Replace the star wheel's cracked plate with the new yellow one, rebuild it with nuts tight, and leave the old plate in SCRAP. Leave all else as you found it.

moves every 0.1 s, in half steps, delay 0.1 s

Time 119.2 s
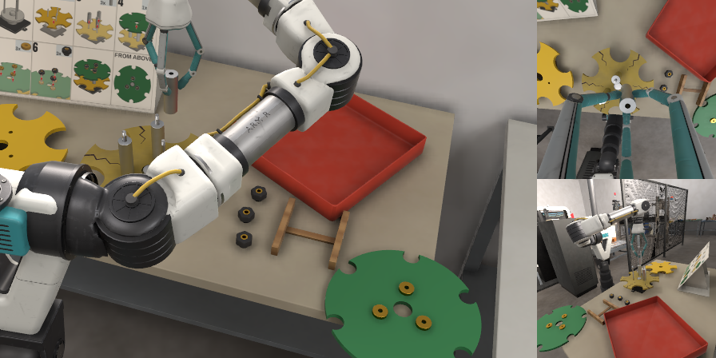C543 R464721546499600499577500436021t500484698i516509699m486508698e530670490

R523572652503482499500
R522590642503480499500
R521612624504480498500
R518630606504480498500
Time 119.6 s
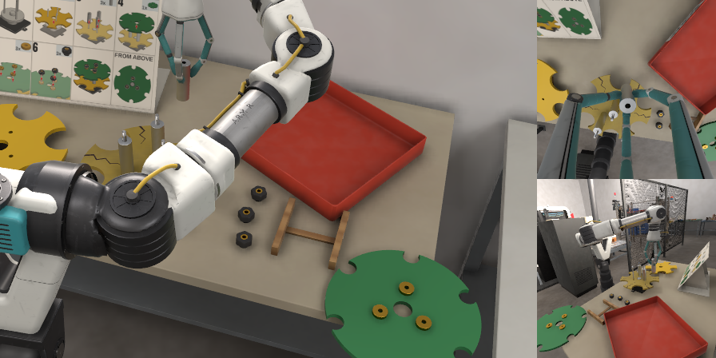C543 R468733570499600498583500445021t500484698i516509699m486508698e521674499

R512646582504482498500
R508654561504482500500
R505648538504484500500
R502628520503486499500
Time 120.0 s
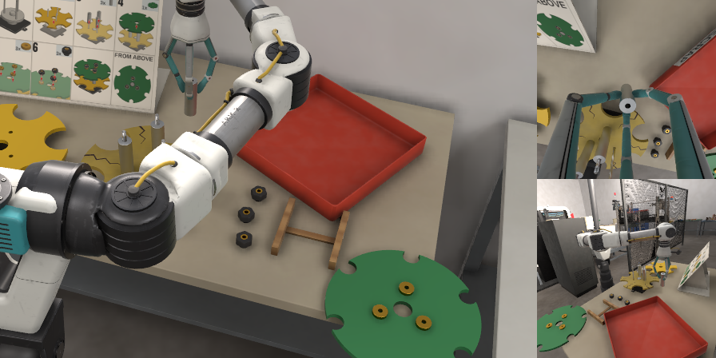C543 R470756584499600498589500453021t500484698i516509699m486508698e514685506

R500596507503492499500
R497564501
R498534499
hold
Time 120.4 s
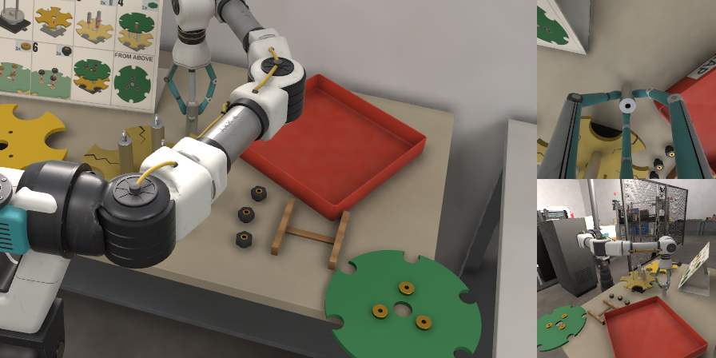C543 R471772586500600499591500458021t500484698i516509699m486508698e512694507

Ri481491493
hold
hold
R498500496t500506498i490495496m508496497
Rt500499500i500499500m501500500
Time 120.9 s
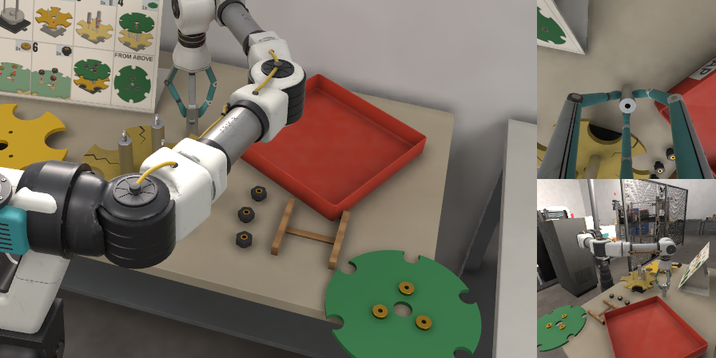C543 R471773586500600500591500458021t500484698i516509699m486508698e512695507

Ri501500500m499500500
R498496499t500499500i501501500m499501500
R498480499t500499500i502501500m498501500
R498456499t500498500i502502500m498501500
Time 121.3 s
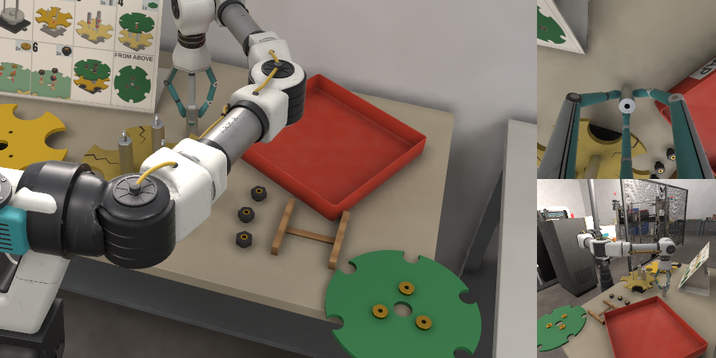C543 R471773586500600500591500458026t500482698i518510699m484509699e513695507

R497418498t500492500i506504500m493504500
R495386492500504500500t500492501
R489362475500512500500m495503501
R479352450500518500500e521428480
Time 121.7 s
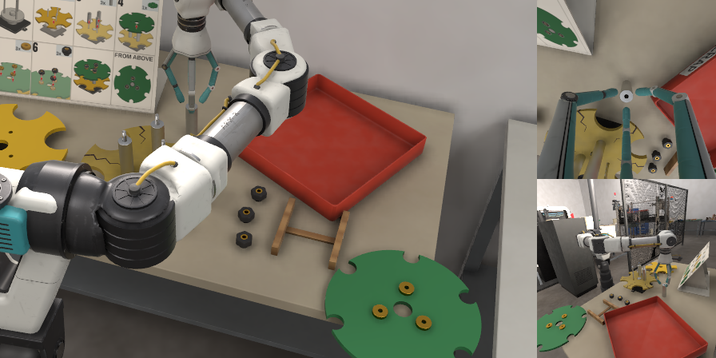C543 R470760586500600500590500456041t500473699i523514699m477513699e513690507

R466360417500524500500t500499500
R456380387498528499500i501500501
R448406364498530499500
R444432352498530499500
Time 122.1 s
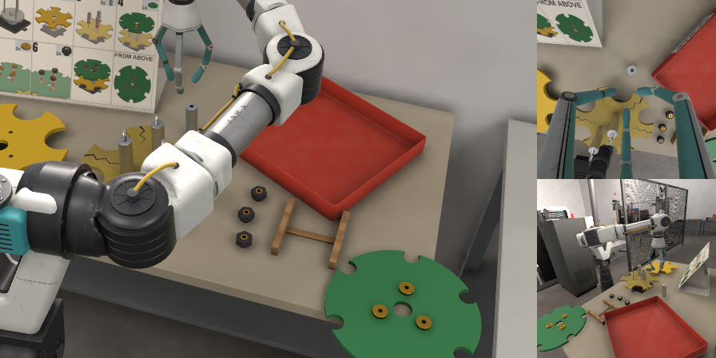C543 R465739573499600501583501445043t500472699i525514699m476514700e518679502

R446466360498528499500
R452498378497528501500
R467542415497522501500
R479576450497516501500
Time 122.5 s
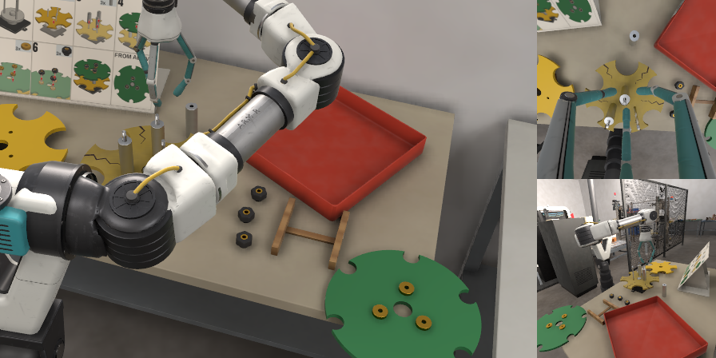C543 R457734552500600501574501432044t500472699i525514700m476514700e525675496

R489598475497508501500e515544495
R495604490t500502500i497498500m503499500e511544497
R496586495t500508500i492496500m508496500
R498564496t500511500i490494500m510494500
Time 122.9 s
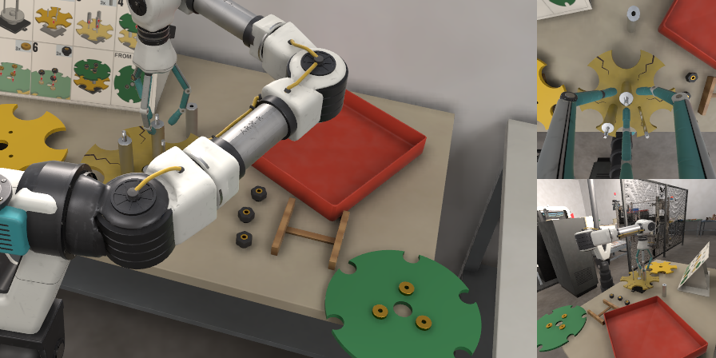C543 R456749547500600500570500429040t500473699i523513700m478513700e527681495

R497534498t500503500i495497499m505497499
R497516498500502500500t500507498i489494496m511494496
Rt500510497i487493495m513492495
Rt500509497
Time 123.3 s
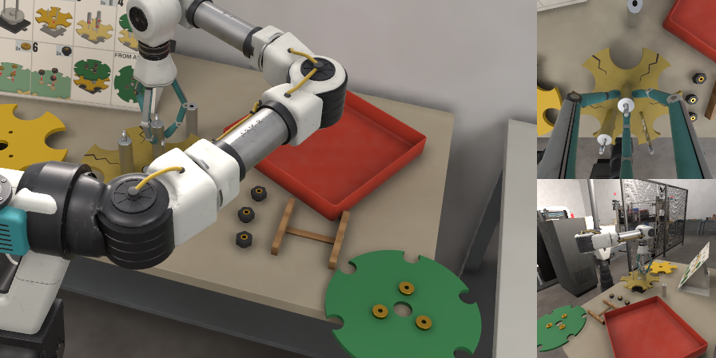C543 R456755547500600500570500428023t500481699i515509699m485509699e528684495

R498500499i488493496
Rt500508497m513492495
Rt500510497i486491495m515491495
Rt500512497i484490494m517490494
R498490499t500512496m517490493
R498472499
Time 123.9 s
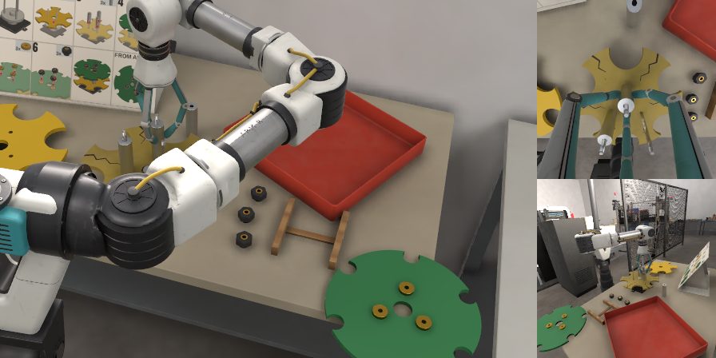C543 R456755547500600500570500428021t500482698i514509698m486509699e528685495

R498442499t500510497i486491495m514491495
R497408498t500508498i488492496m512492496
R497384498t500510497i487491495m515491495
R497370498t500509498i489492496m513493496
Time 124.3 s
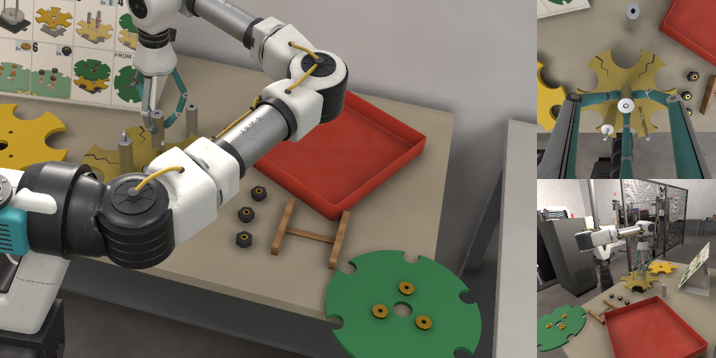C543 R456746547500600500570500428022t500482698i514509699m485509699e528682495

R496370500t500510497i487491495m515491494
R496376502t500512496i485490493m517490493
R494402517t500513496i483490493
R491436542e469468516
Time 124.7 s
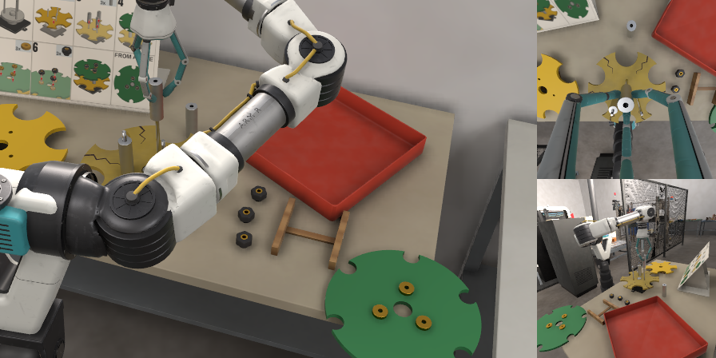C543 R456726548500600500570500428021t500482698i514508699m486508699e525673495

R486482573e460488532
R482524604e443506545
R480562623
R480586630
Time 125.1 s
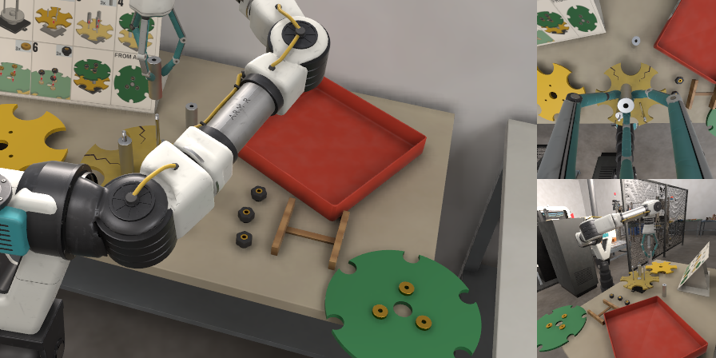C543 R454724560500600499570500428021t500482698i514508699m486508699e519670500

R479606625
R482622613
R486638594i484489493
R489650573
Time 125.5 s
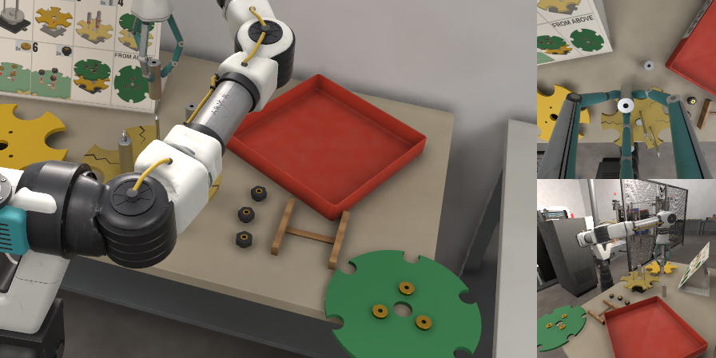C543 R451741580500600498570499428021t500482698i514508699m486508699e506677509

R492648551
R494636529
R496610514
R497578505
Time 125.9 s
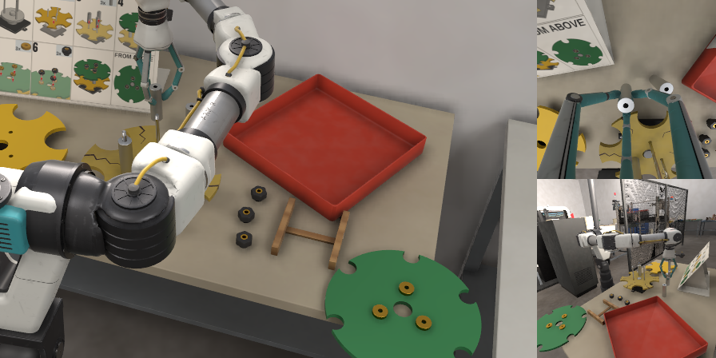C543 R450765588500600499570499428021t500482698i514508699m486508699e499689514

R497546501
R497522498
hold
hold
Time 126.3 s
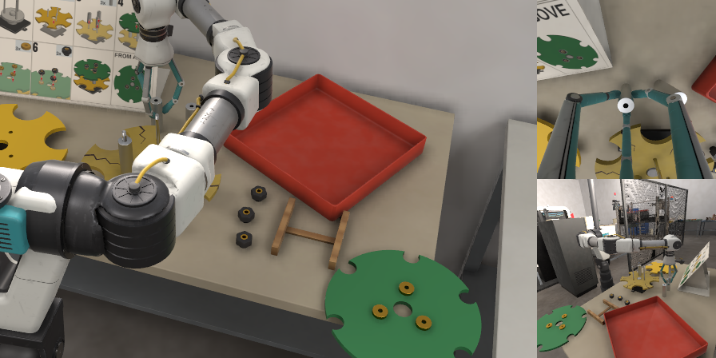C543 R450773589500600500570500428021t500482698i514508698m486508699e498694514

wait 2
Rt500509497i488492495m512492495
R498500496500498500500t500503499i496497499m504497499
Rt500499500i501500500m499500500
R498496499500500500500t500499500i501501500m499501500
R498480499t500499500i501501500m498501500
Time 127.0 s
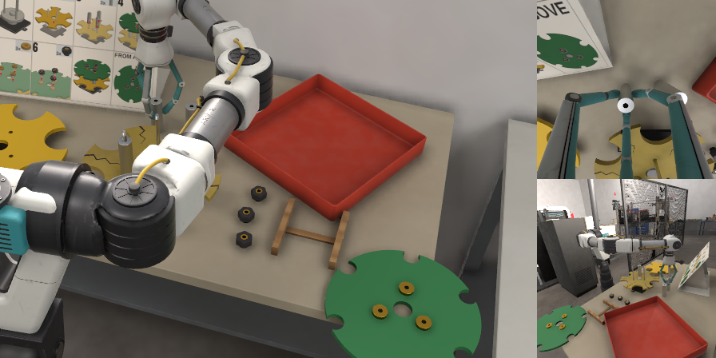C543 R450773589500600500570500429024t500480699i516509699m485509699e498694514

R498458499t500498500i502501500m498501500
R498420496t500494500i506503500m494503500
R496388491t500493500i507504500m493504500
R493364468t500495501
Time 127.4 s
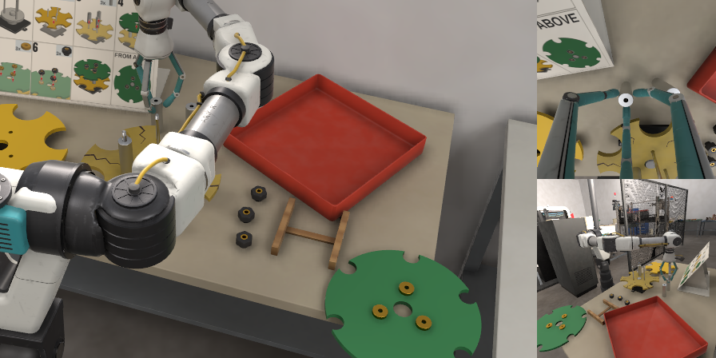C543 R450766589500600500570500428034t500475699i520511699m481511699e499692514

R489358440i503502501m497502501
R483370404
R479386376m499501500e563442461
R475410355
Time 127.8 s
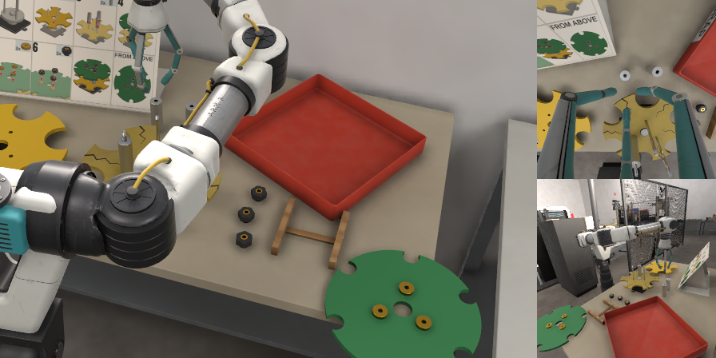C543 R448744579499600501570501428043t500472700i524514700m476514700e504681511

R474430340
R472448332
R472464332
R474488345
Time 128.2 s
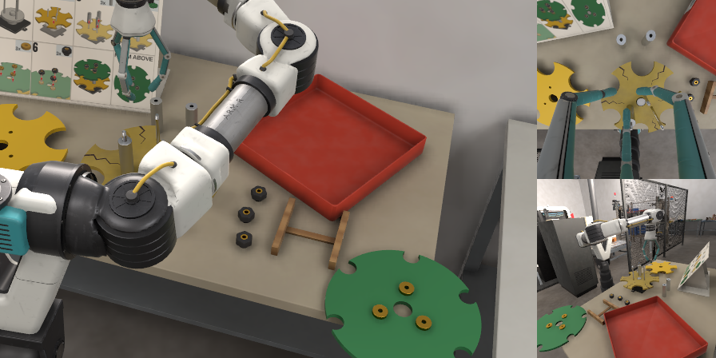C543 R444733554500600501570501428044t500472700i524514700m476514699e515674504

R477516367
R484552406497498501500e529522482
R489582444
R495602474
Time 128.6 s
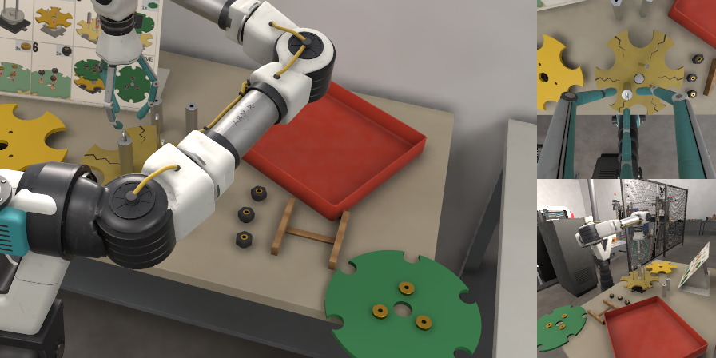C543 R441736535500600501570501429044t500472700i524514700m476514699e522674499

R495604490497500501500t500503500i497498500m502499501
R496586495t500509500i492495500m506496501
R498562496t500511500i490494500m510494500
R498536496t500504499i495497498m505497498
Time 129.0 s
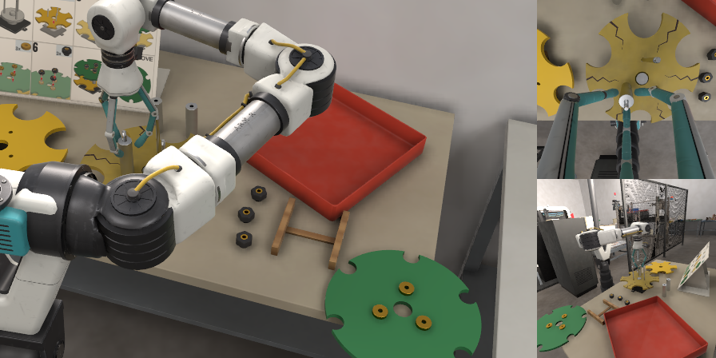C543 R441752533500600500570500429032t500478700i519511700m480512700e523682499

Rt500509497i489494496m511493496
R497504498500498500500t500514495i483490493m516491494
Rt500516495i482490494m517490494
Ri483490494
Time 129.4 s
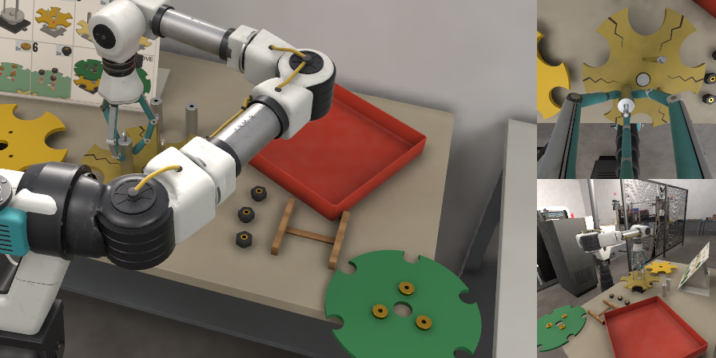C543 R441755532500600500571500429022t500483698i514508698m485509698e523684499

Rt500514496i483489494
Rm515489495
hold
R498490499
R498470499
R498440499
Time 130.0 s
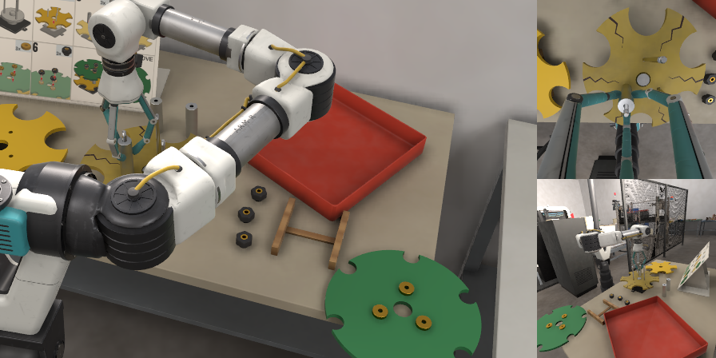C543 R441755532500600499571500429021t500483699i514509699m485509699e523684499

R497406498
R497380498e495440492
R497368498i485488493m516489493
R497368501
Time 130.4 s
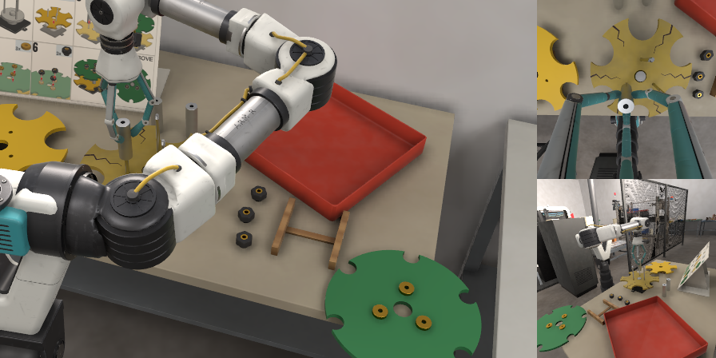C543 R441740533499600500571500429021t500483699i513509699m485509699e523678499

R496378502500502500500
R492406521500506500500
R486446547500512500500
R478496580500518500500
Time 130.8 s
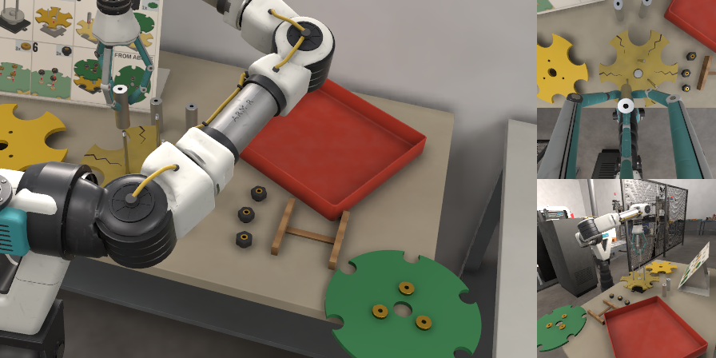C543 R441723534499600500569500428021t500482699i514508699m485509699e520669498

R472540609501520498500i485487494
R468574628501522498500
R468596632501522498500
R468608632503522499500
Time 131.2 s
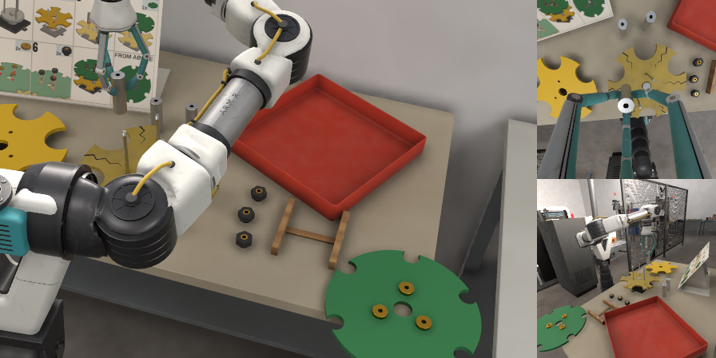C543 R436729552500600499561499421021t500482699i514508699m485509698e512670504

R471618627503522499500
R472626621503522499500
R475636608503522499500
R478636587503520499500
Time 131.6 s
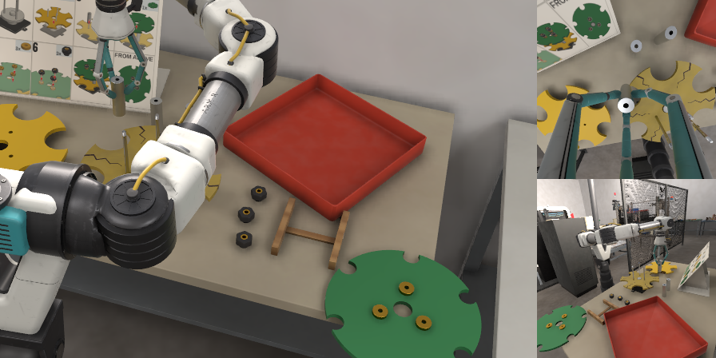C543 R432748572500600498551499414021t500482699i514508699m485509698e499679513

R485630561503516499500e451564520
R491610534504512500500m514489494
R495580516
R497550505
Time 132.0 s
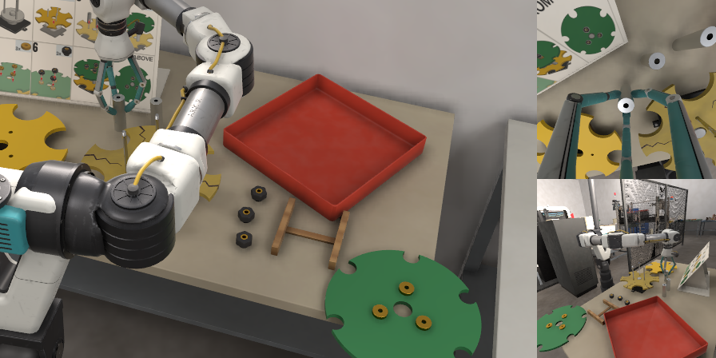C543 R430768583500600499543499410021t500482699i514508699m485508698e490690517

R497524501
hold
hold
hold
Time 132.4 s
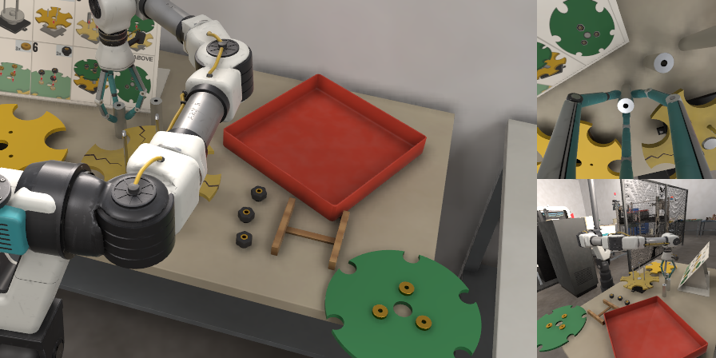C543 R429773583499600500542500409021t500482699i514508699m485508698e490693517

Rt500508498i492493497m507494498
R498502499500502500500t500501500i500500501m500500501
Rt500499500i501500500m499500500
R498498499500500500500t500498500i501501500m499501500
R499482497i502501499m499501499
R499460497t500498500i502501500m498501500
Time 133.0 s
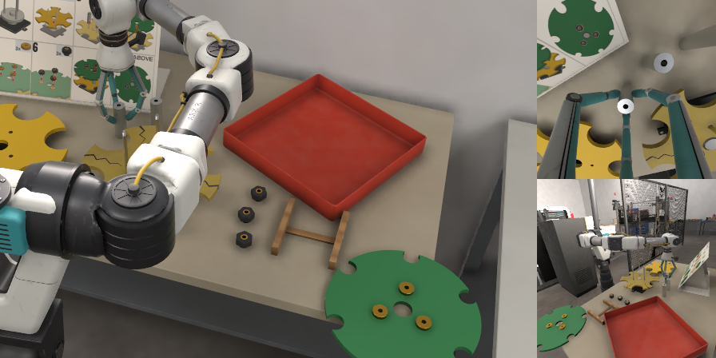C543 R429773583499600500542500409026t500480699i516509699m483509699e490693517

R498426496t500493500i508505500m493504500
R499398495500498500500t500497500i504502500m497502500
R504370486498492499500t500493500i507504500m494504500
R510356471498486499500t500490500i509505500m491505500
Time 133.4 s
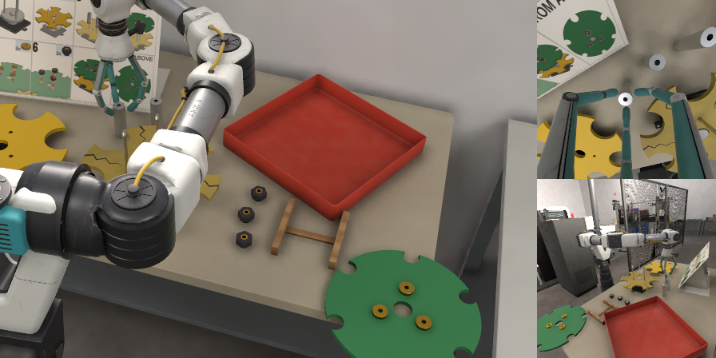C543 R430764583499600500542501409038t500474699i522512699m478513699e490688517

R524358444500482500500t500485500i513508500m487508500
R536372417500480500500t500483500i515509500m485509500
R551398388500478500500t500483500i515509500m485509500
R559424370498478499500t500483500i515509500m485509500
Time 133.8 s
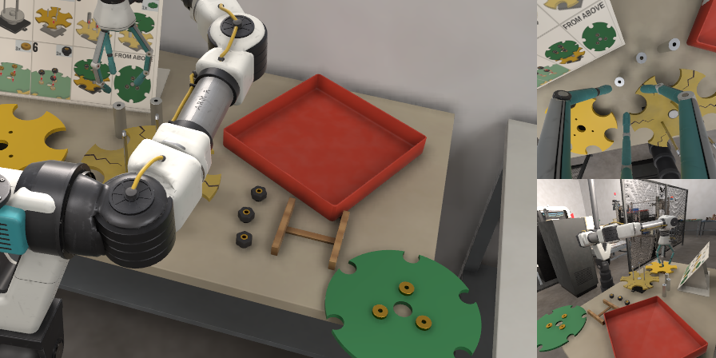C543 R433742576499600500550501413069t500459699i535520699m465520699e497677513

R566452358498478499500t500484500i515509500m485508500
R568474355498478499500t500487500i513508500m487507500
R567496356498478499500t500492500
R560512368497478498500e594510428
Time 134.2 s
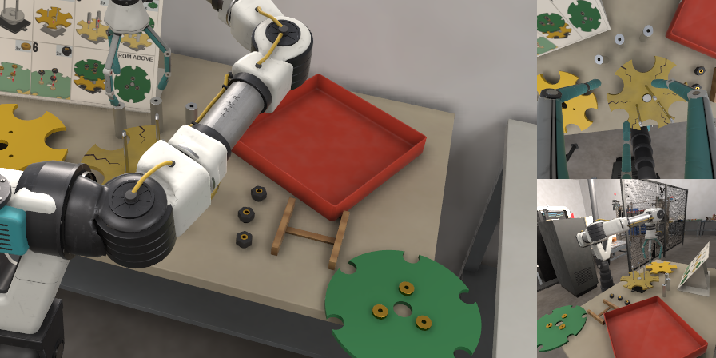C543 R443732555499600501560501420113t500437699i554531699m446531699e515673503

R545526398496482500500i501500500
R526532434496486500500
R512526465497490501500
hold
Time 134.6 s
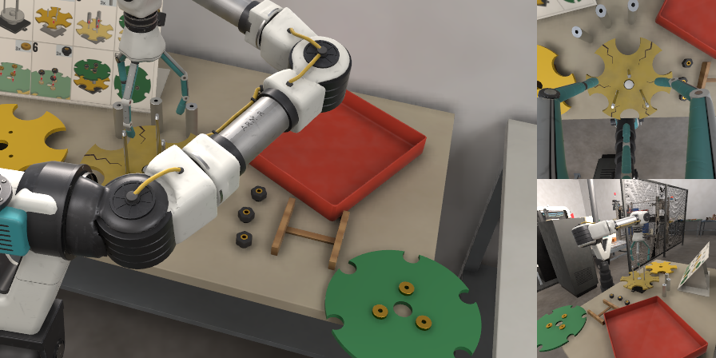C543 R452736537499600500569501428120t500434699i558533699m443533699e529676493

R498504492498498499500
R498500496
hold
hold
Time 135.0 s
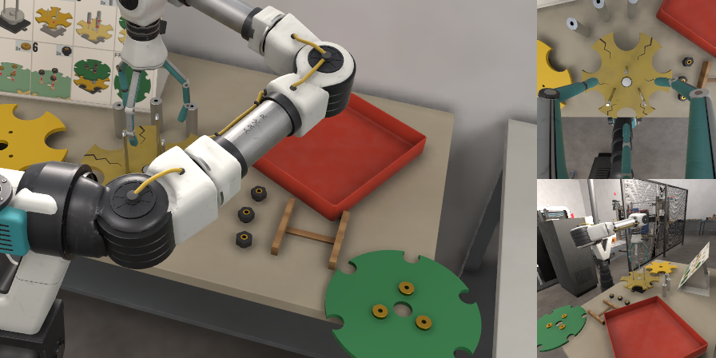C543 R453737535499600500570500429120t500434699i558533699m443533699e529676492

hold
hold
Rt500491499i508505499m492505499
Rt500472495i524514495m476514495
Rt500454489i539523488m461523488
